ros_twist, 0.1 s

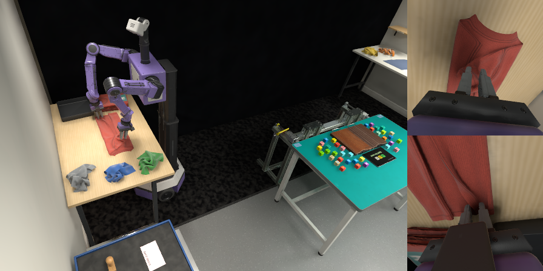R 400 -190 827, -10 0 -99, 99 0 -10, 20. L 303 167 859, 24 1 -97, 96 11 24, 20. Base. Camera 563 1729 2219, -39 -65 -65, -89 46 8

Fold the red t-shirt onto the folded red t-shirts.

right_twist: {linear: {x: -0.019, y: 0.003, z: -0.005}, angular: {x: 0.03, y: 0.13, z: 0.01}}
right_gripper: {position: 0.020}
left_twist: {linear: {x: 0.061, y: -0.003, z: 0.010}, angular: {x: -0.05, y: 0.34, z: 0.22}}
left_gripper: {position: 0.020}
cmd_vel: {linear: {x: 0.000, y: 0.000}, angular: {z: 0.00}}
